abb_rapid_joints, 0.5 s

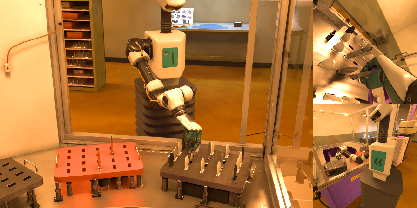R joints 47 -12 70 3 -75 -39, 676 -106 163, 23 -18 -96, 77 64 6, 2, tips 15 37 124, 24 53 126, 7 54 125, -10 43 56, -22 42 51. Torso joints 460. Base. Camera 1983 -637 879, -90 26 -35, 28 96 0
MoveAbsJ [46.8,-11.5,70.2,2.7,-75.4,-39.3], vmax, fine, tool0;
g_MoveTo 1.6;
Set_thumb [14.9,37.1,123.7];
Set_index [23.7,53.3,125.5];
Set_middle [7.0,54.1,125.3];
Set_ring [-10.5,43.0,55.6];
Set_little [-22.1,41.8,51.1];
Set_torso [460.2];
Set_base [0.0,0.0,0.0];

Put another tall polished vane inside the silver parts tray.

MoveAbsJ [46.5,-10.1,68.1,6.0,-72.8,-39.7], vmax, fine, tool0;
g_MoveTo 0.0;
Set_thumb [15.6,49.6,119.5];
Set_index [21.7,46.7,122.2];
Set_middle [5.7,47.6,122.2];
Set_ring [-10.3,42.8,55.7];
Set_little [-21.7,41.9,51.3];
